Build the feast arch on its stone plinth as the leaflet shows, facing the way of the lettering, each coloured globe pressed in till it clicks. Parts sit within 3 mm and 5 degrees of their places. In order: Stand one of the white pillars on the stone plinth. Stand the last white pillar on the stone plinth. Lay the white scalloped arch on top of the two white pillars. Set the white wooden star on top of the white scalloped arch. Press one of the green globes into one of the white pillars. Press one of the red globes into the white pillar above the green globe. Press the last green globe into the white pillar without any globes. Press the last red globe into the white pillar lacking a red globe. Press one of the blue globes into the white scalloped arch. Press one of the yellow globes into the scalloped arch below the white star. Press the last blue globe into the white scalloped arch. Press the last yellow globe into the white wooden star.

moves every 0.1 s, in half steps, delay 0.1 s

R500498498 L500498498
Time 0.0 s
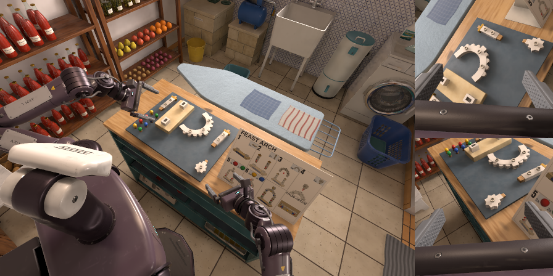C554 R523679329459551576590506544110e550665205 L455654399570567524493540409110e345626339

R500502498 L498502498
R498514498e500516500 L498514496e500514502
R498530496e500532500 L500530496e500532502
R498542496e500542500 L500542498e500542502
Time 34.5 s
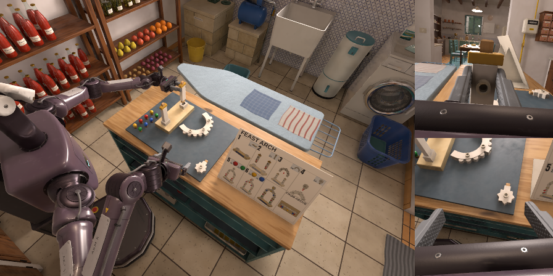C554 R478674347522571567595500469110e439652234 L476696476582480446445500417031e356689458

hold
hold
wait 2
L498496500
hold
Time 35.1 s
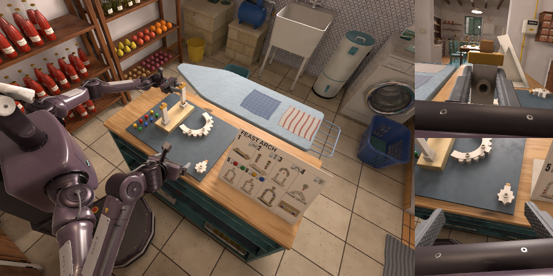C554 R478674347522571567595500469110e439652234 L476696476582479446445500417031e356689458

hold
L498498498
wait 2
L498502498
L498506498
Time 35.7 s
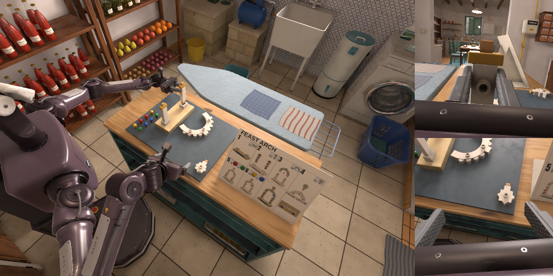C554 R478674347522571567595500469110e439652234 L476696476582479446445500417031e356689458

L498508498
L498508498
L498508498
L498508498
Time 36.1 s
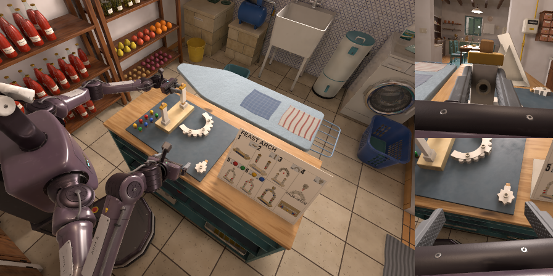C554 R478674347522571567595500469110e439652234 L476698476582479446445500417031e357690457

hold
hold
hold
L496506498
L498514498
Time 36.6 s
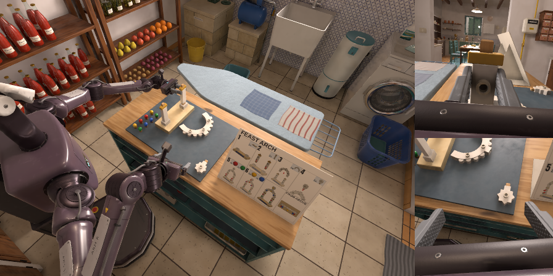C554 R478674347522571567595500469110e439652234 L476699476582479446445500417031e357691457

L498518498
L496514498500500500517
L496508498
hold
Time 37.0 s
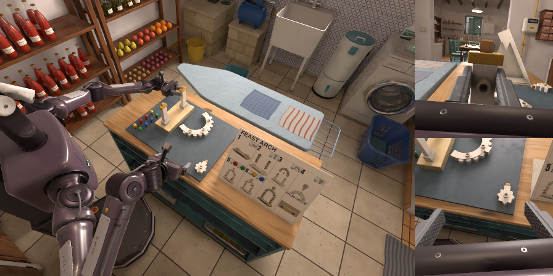C554 R478674347522571567595500469110e439652234 L476703476582479446445500417031e359692456

hold
hold
hold
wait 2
L479502511
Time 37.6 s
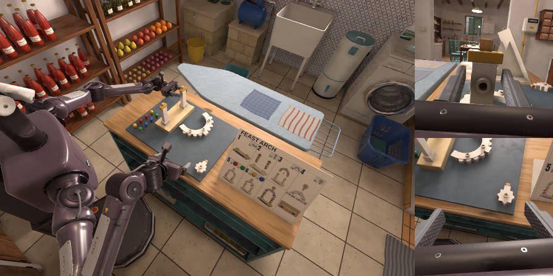C554 R478674347522571567595500469110e439652234 L476703476582479446445500417048e359692456

L458506525
L450504528500496506500
L451496521501494514519
L460484507500490524500
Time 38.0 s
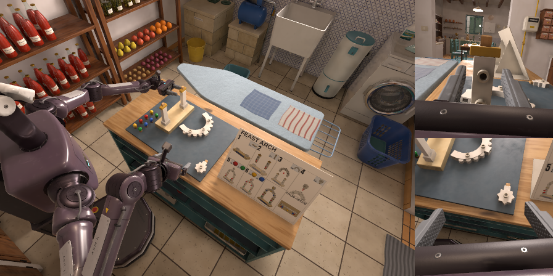C554 R478674347522571567595500469110e439652234 L468704481583482448447498416048e349690459

L473470492500486530500
L482458475500484534500
L490452465502482534500
L497448454502480532500
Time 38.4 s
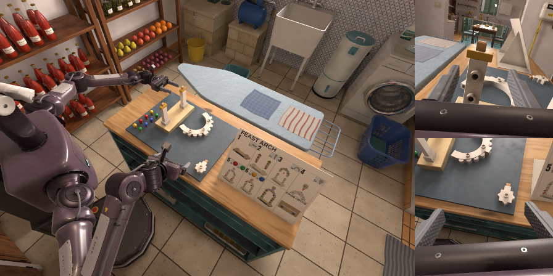C554 R478674347522571567595500469110e439652234 L463697478590502457458487410067e331677463

L502448446502480532500
L512454441502480532500
L524464438504478530500
L542480439504476530500
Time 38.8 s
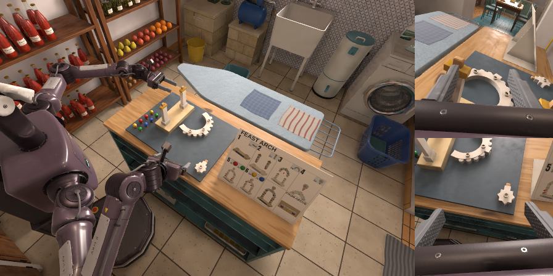C554 R478674347522571567595500469110e439652234 L465687467593525473477480405067e326668464

L558494442504476530500
L568512445504474528500
L574528447504472526500e608478495
L575540449504470524500e615480484
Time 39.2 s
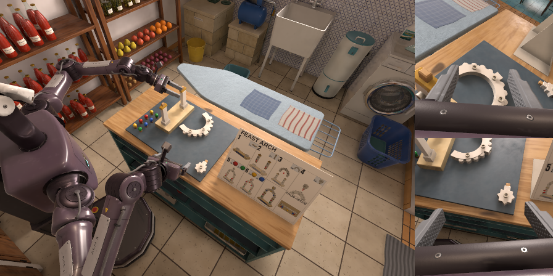C554 R478674347522571567595500469110e439651234 L479688454588546491500480402067e345663464

L573546449504470522500e622484473
L567556447506468522500e621488460
L561562448505468520500
L551570448505466518500
